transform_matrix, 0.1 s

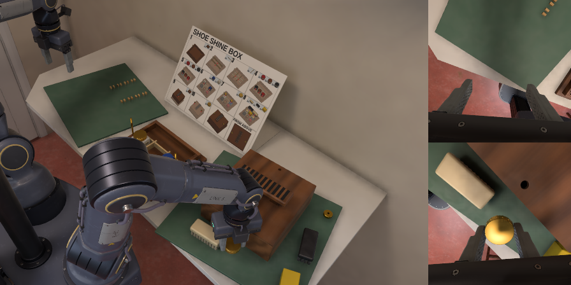R 313 -377 984, 0 0 -100, 82 -58 0, 42. L 355 406 1119, 0 0 -100, 26 -96 0, 80. Base. Camera -108 -627 1825, 55 44 -71, 66 -75 5
right matrix: 0.575 0.818 0.005 0.313 0.818 -0.575 0.000 -0.377 0.003 0.004 -1.000 0.984; gripper: 0.042
left matrix: 0.965 0.262 -0.003 0.355 0.262 -0.965 0.001 0.406 -0.002 -0.002 -1.000 1.119; gripper: 0.080
base: 0.000 0.000 0.000

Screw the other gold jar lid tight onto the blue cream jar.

right matrix: 0.464 0.886 0.003 0.324 0.886 -0.464 0.001 -0.343 0.002 0.002 -1.000 1.020; gripper: 0.032
left matrix: 0.965 0.263 -0.002 0.355 0.263 -0.965 0.000 0.406 -0.002 -0.001 -1.000 1.120
